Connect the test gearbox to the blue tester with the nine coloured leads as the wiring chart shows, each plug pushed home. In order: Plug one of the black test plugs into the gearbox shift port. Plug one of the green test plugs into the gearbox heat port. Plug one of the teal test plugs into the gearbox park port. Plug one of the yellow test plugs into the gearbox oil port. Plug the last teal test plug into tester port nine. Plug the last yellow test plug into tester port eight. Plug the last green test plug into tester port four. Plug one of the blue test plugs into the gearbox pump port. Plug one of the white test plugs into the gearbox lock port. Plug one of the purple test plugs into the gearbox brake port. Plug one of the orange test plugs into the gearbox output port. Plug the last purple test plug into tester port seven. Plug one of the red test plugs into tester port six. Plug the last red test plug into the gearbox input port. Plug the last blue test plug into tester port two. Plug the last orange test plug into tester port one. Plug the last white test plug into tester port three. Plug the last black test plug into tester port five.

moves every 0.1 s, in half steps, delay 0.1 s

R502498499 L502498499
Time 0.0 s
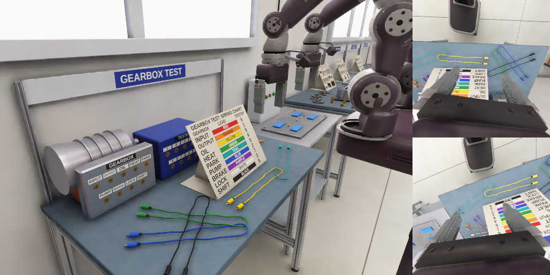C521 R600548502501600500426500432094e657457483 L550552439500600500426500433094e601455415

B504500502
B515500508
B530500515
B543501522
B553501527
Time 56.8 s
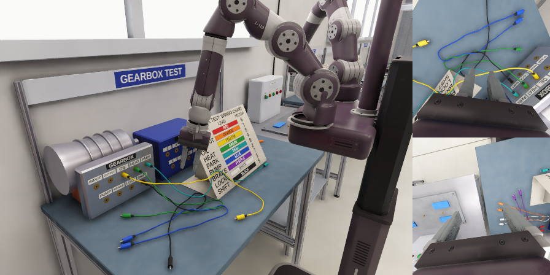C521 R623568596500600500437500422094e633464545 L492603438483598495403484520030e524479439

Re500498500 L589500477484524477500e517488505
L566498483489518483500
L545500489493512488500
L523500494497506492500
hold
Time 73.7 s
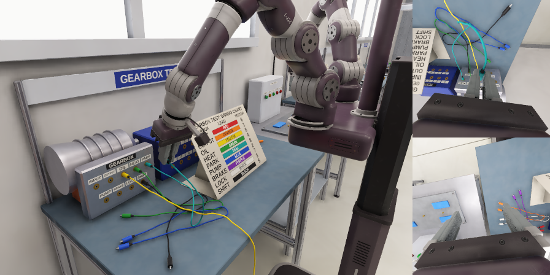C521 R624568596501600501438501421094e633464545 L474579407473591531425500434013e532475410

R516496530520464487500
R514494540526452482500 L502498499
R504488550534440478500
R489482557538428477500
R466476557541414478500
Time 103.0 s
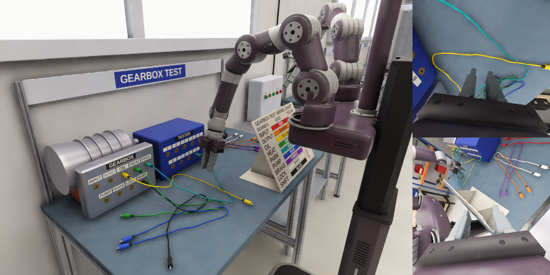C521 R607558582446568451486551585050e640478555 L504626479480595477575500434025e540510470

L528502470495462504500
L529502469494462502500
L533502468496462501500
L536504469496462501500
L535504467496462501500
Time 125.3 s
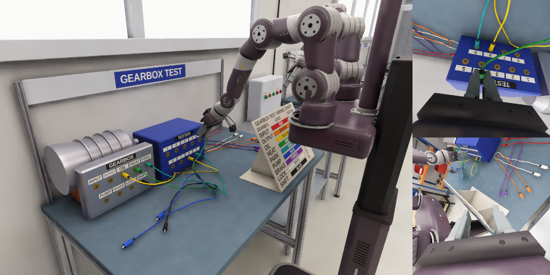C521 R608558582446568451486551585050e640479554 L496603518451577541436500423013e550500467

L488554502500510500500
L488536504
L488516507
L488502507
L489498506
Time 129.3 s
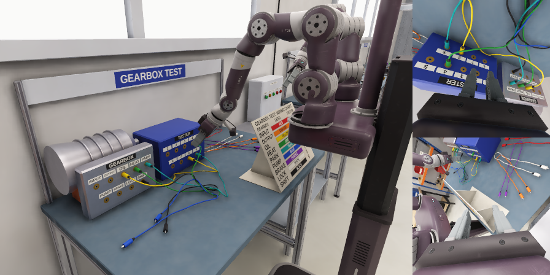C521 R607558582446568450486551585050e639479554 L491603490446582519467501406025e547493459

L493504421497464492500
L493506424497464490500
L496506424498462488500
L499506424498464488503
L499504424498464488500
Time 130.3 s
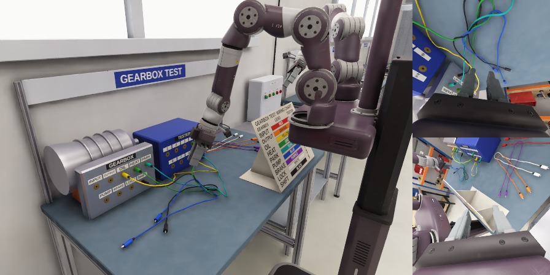C521 R607558582446568451486551585050e640479554 L489606454462592490526500403028e534488451

L505504427504464486500
L505504432504468489500
L504502456502480493500
L503500482
L502500496500498500500
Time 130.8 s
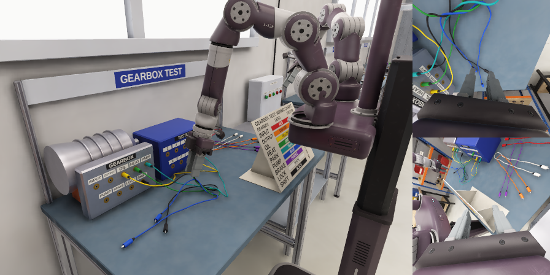C521 R607558582446568451486551585050e640479554 L489607438475596485551500414028e526486443

hold
hold
hold
hold
L502498499 B502504500
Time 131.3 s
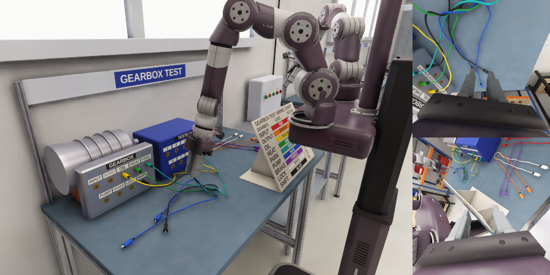C521 R607558582446568451486551585050e639479554 L490607438475596485552500414028e526486443

B506515500
B511530500
B515542501
B517549501
B517548501
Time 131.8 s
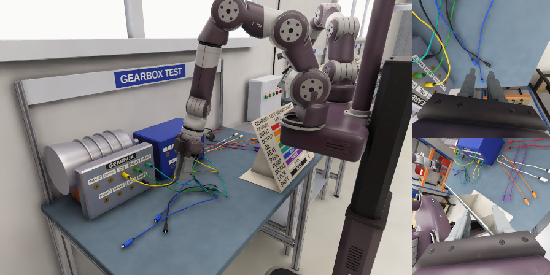C521 R596558575446568450486551585050e629479548 L478607430475595484552500415028e516486436

B515540501
B510526500
hold
hold
hold
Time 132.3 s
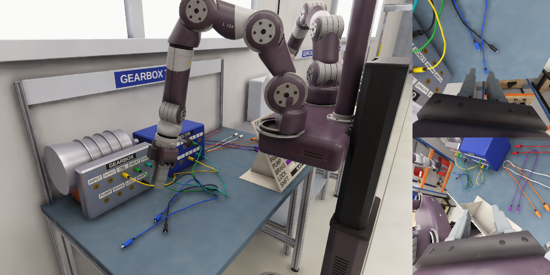C521 R581557566447569451486551585050e614479539 L464607422475596485552500415028e501485427

hold
hold
hold
hold
hold
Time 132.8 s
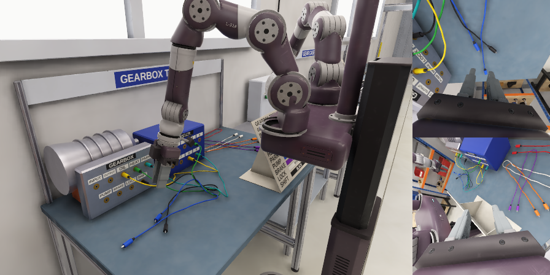C521 R581557567446568451486551585050e614479539 L464607422475596485552500415028e501486427

hold
hold
L504516505498486504500
L504532512495472507497
L504544518493464508500
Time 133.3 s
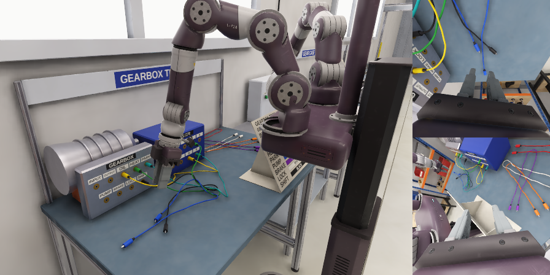C521 R582558567446568451486551585050e614479539 L465609423474595482558500418028e501487428

L503548520495464507500
L502552522497464505500
L499554521497464505500
L493552521495464504500
L491546520494466505500
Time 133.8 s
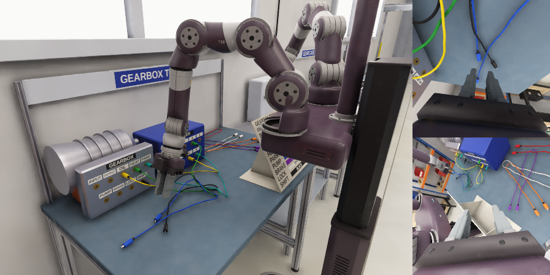C521 R582558567446568451486551585050e614479539 L465624429479592468583499445025e493504441

L489538519494466505497
L488528514494468505500
L493514508495480504500
hold
hold
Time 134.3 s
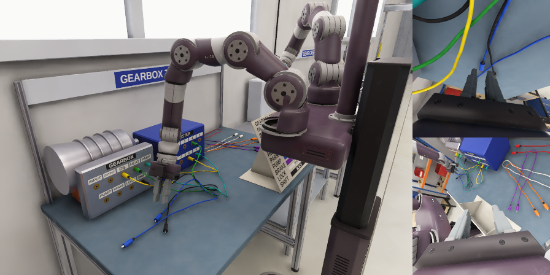C521 R582558567446568450486551585050e614479539 L463631433485590459593500464022e490512447

hold
L500500497500500500500
hold
hold
hold
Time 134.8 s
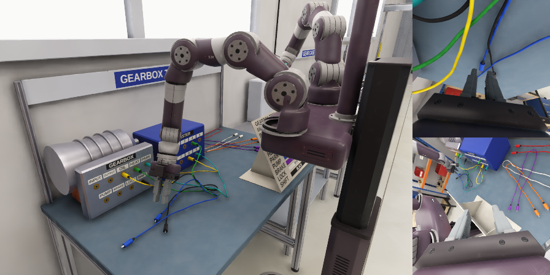C521 R582558567446568450486551585050e614479539 L463631432484590459593500464022e490512448

L497520480
L491540463
L494546469
L496538488
L499526498
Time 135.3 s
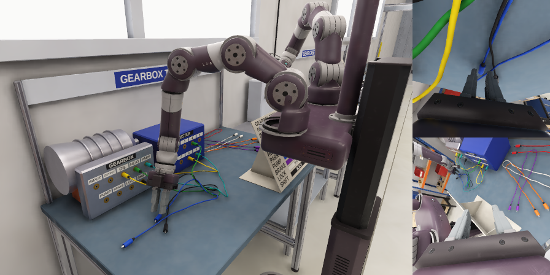C521 R582557567446568451486551585050e614479539 L461639427485590459593499464022e487520444

L500516500
L502508499
hold
hold
L502498499500500500478
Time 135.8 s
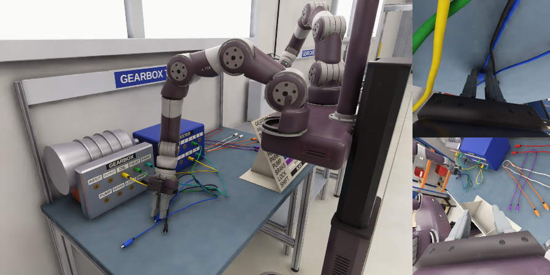C521 R582558567446568450486551585050e614479539 L461642427484590459593500464022e487523444

hold
hold
hold
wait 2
L495456491501504502500
L489416483501512502500
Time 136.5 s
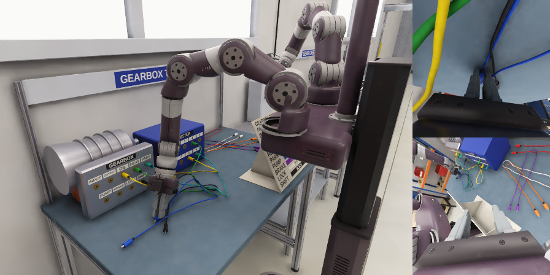C521 R582558567446568450486551585050e614479539 L461641427484590459593500464012e487520444

L480418468500522500500
L471442454499532498500
L465460449499538498500
L463468450500538500500
L464472452498538501500
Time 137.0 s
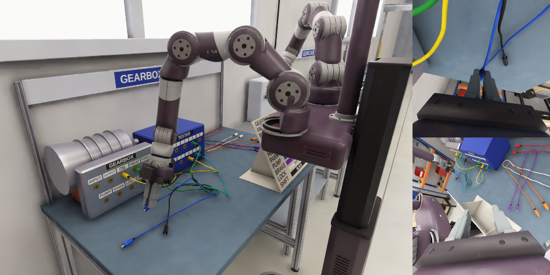C521 R582558567446568450486551585050e614479539 L454625418475590465581500441012e489506432

L465472456498538501500
L467472462498538501500
L468474466500538500500
L469478474500538500500
L469482481500538500500
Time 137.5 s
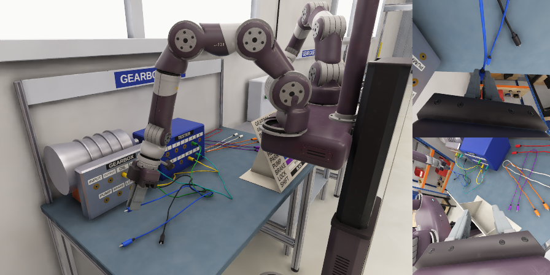C521 R582558567446568450486551585050e614479539 L445619409465590474558500419012e491502422

L473492501500538500500
L476498519500538500500
L480502533500538500500
L483504539501538502500
L485504532501538502500
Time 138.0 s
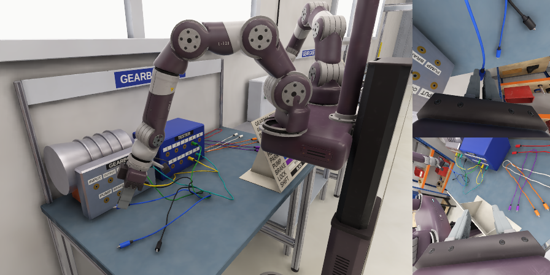C521 R582558567446568450486551585050e614479539 L438618412458590489524499403012e494504418

L488502520502538499500
L487498516502538499500
Re500498500 L487498516501538502500e542540492
L486498518501540502500
L486498521500540500500
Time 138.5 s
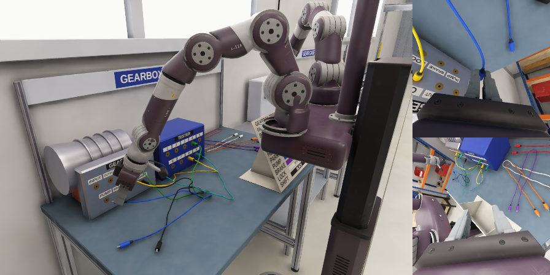C521 R582558567446568451486551585050e614479539 L434618418457590505489500401012e502512416

L486498524500538500500
L486502524500538500500
L485500522501538502500
L485498522503538500500
L486498524500538500500
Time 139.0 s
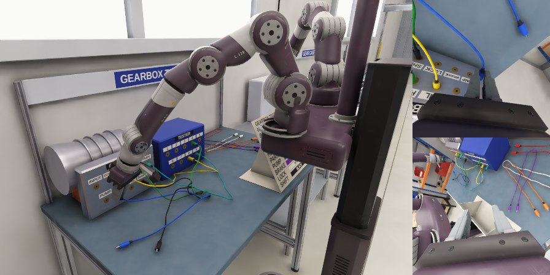C521 R582558567446568450486551585050e614479539 L430619424461590519455500411012e502519416

L486498524500536500500
L491498515500522500500
L497498505501508502500
L502498499501502502500
hold
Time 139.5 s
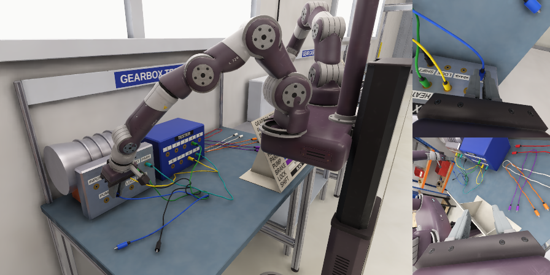C521 R582558567446568450486551585050e614479539 L427619429466590526438500422012e500522416

hold
hold
hold
hold
hold
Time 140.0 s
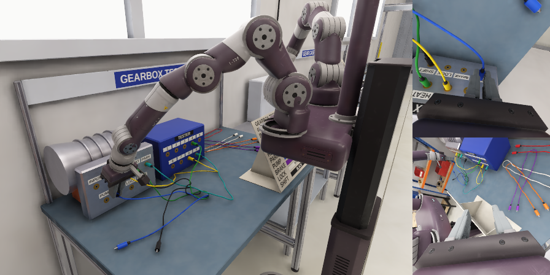C521 R582558567446568450486551585050e614479539 L427619428466590527438500422012e500522415

L503498500
hold
hold
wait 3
L492520506500502500500
L483544514
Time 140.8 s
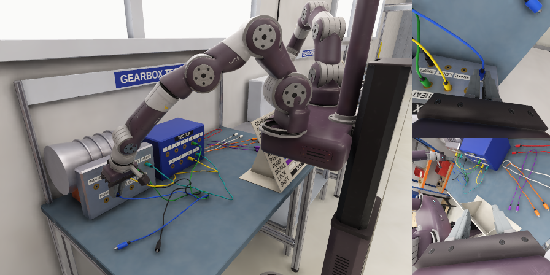C521 R582558567446568450486551585050e614479539 L427619429466590527438500422012e499523416

L478556517499502498500
L475552517
L478534515
L484516512
L489500512
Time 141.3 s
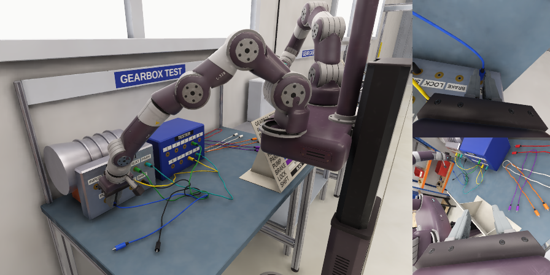C521 R582558567446568451486551585050e614479539 L421631433468591527437500423012e493534418

L492498509
L491498507
L491498507
hold
L495498504
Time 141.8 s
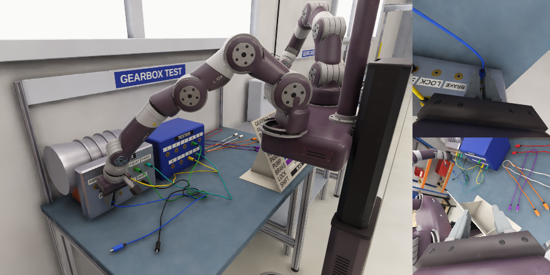C521 R582557567446568451486551585050e614479539 L420631435468591526437500423012e492535419

hold
hold
L494498505
L489498509
L486498511
L484498512
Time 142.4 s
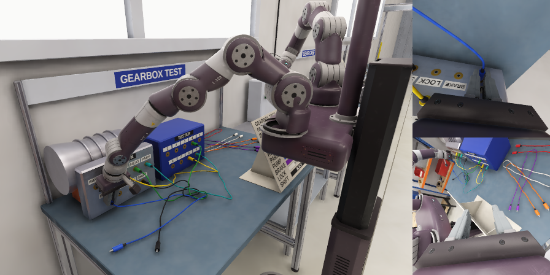C521 R582557566446568451486551585050e614479539 L419631435468591526437500423012e491535419

L484498512
L487498510
L489496509
hold
hold
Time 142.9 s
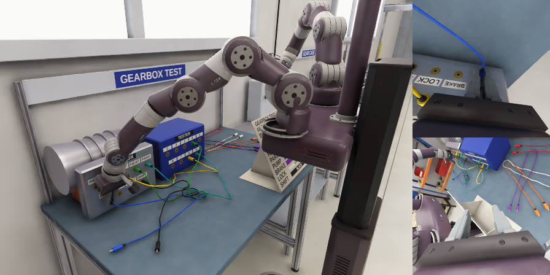C521 R582557566446568451486551585050e614479539 L418631436469591526437500423012e490536420

L497496502
L503496498
L505496496
L505496496500500500513
hold
hold
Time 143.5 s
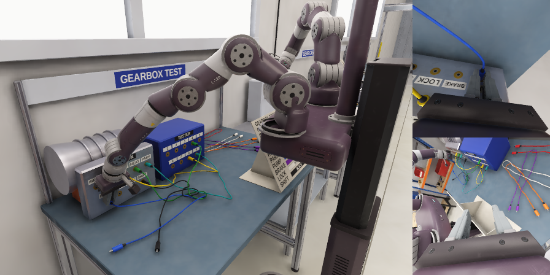C521 R582558567446568450486551585050e614479539 L418631436468591526437500423025e491535419

hold
hold
hold
hold
hold
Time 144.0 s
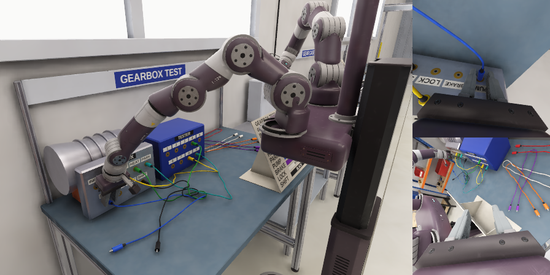C521 R582558567446568450486551585050e614479539 L419631436468591526437500423025e491535419

hold
L517458486
L532416472
L540398461496500495500
L546402458491500489500
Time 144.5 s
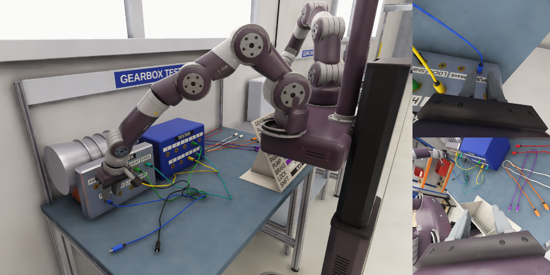C521 R582558567446568450486551585050e614479539 L423618431468591526437500423025e496522417

L554406462490500485500
L565412469489500483500
L574416477488500482500
L580418482485500481500
L584418484485500481500e559430510
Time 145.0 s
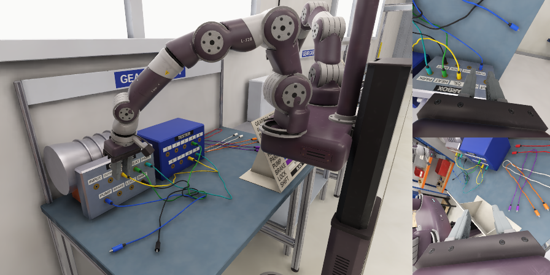C521 R582558567446568450486551585050e614479539 L440595423480597516437499422025e508499416

Re500500500 L586418483487500480500e557432508
Re500504500 L582418481487500480500e548424506
L581418479487498480500
L579416478487498480500
L574422477488500482500
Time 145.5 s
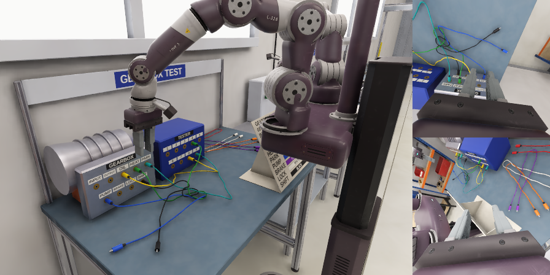C521 R582558567446568450486551585050e614479539 L459576419493600505438500422025e520484418

L549448484492500486500
hold
L503496498
hold
Re500502500 Le496492501
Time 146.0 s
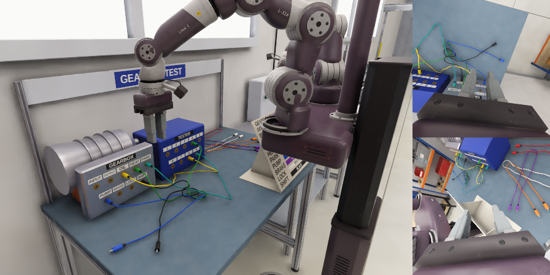C521 R582558567446568450486551585050e614479539 L467567417500600500438500422025e528478418

R498500501500502500500
R493506508498508497500
R484514518497516492500
R474520531497526490500
R462528543494536487500
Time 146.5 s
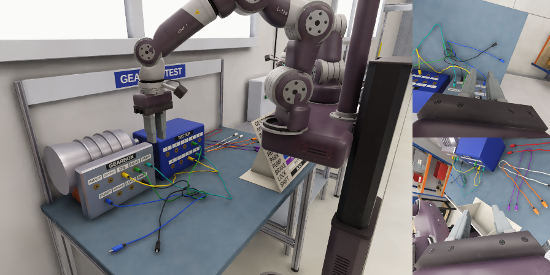C521 R578560571444570455498553585050e613481541 L467567417500600500438500422025e527477418

R454536552490546485500
R446542561488556484500
R441548570484566482500
R436554577481576482500
R432560582476586483500
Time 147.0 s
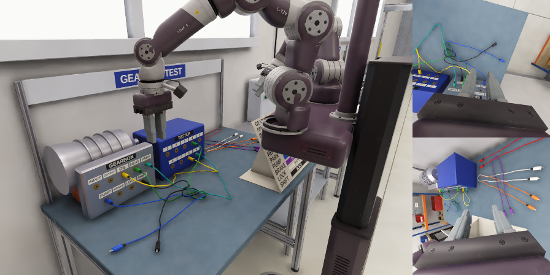C521 R566571586438574472541560569050e609486546 L467567417500600500438500422025e527477418

R433566586472596484500
R437572588468604485500
R443578586466612489500
R452584581464618493500
R463590573462626497500
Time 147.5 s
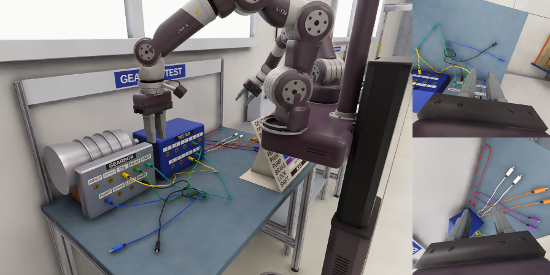C521 R548593610441580509578560480050e597500556 L467567417500600500438500422025e527477418

R476594560464630500500
R490598549466632502500
R505600535470634504500
R516598520475636507500
R528592506482636509500
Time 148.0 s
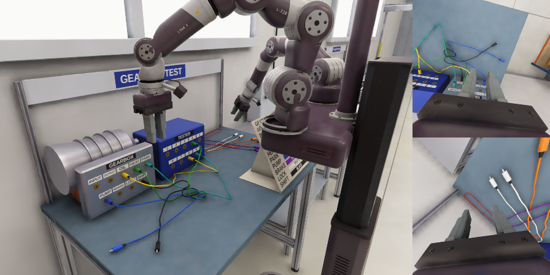C521 R546619622470587539501541409050e582513561 L467567417500600500438500422025e528477418

R532576498490632510500
R531554494497630515500e450554486
R523532490505626522500e455544485 Le497502500
R513514487510622525500e458534482
R505504483513614526500e462528481
